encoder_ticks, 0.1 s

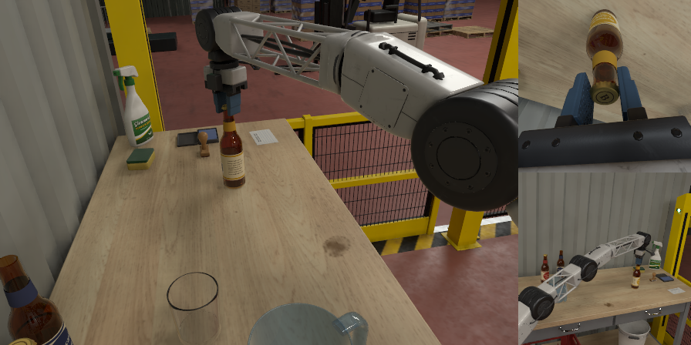R joints -24 52 12 24 0 93 73, 1123 504 222, -1 1 -100, -75 -66 0, 30. Camera 206 567 524, 87 -13 -47, -17 -98 -5
1769,2642,2182,2317,2053,3102,2884,30

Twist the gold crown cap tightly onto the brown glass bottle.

1770,2641,2199,2331,2053,3084,2924,0
